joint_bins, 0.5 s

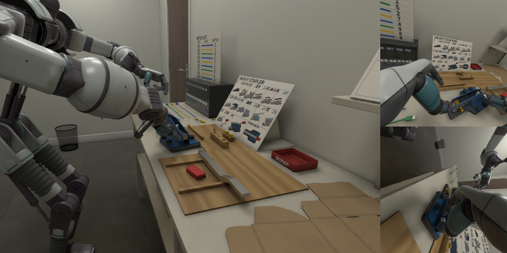R joints 95 75 -100 118 127 -21 -126, 603 -233 61, 67 27 -69, -37 93 1, 11, tips 21 35 153, 23 80 155, 9 54 92. L joints 93 69 -90 142 22 -47 121, 545 83 191, 11 -69 -71, -99 -16 0, 34, tips 21 -20 153, 21 -95 154, 9 -55 93. Torso joints 467. Camera 534 -1143 385, 14 95 -30, 99 -14 0

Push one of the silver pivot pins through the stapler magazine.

128 126 129 126 128 127 129 25 128 128 128 128 128 128 128 128 128 128 128 128 128 128 128 128 74 128 128 128 128 128 128 128 128 128 128
